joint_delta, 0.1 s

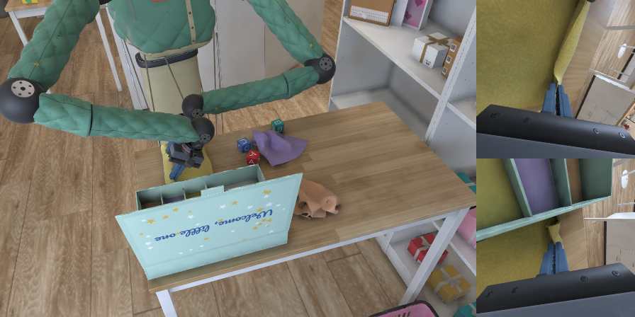R joints 77 35 -116 114 -112 99 96, 561 -198 40, -9 -55 -83, -13 -82 56, 2. L joints 49 26 -94 120 49 -57 86, 420 -171 35, -8 -55 -83, -13 -82 56, 4. Torso joints 835. Base. Camera 1492 -335 962, -68 28 -68, 42 91 -4

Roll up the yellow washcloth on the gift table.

R499451477462524550519498 L479531504494514596455496 B500500500
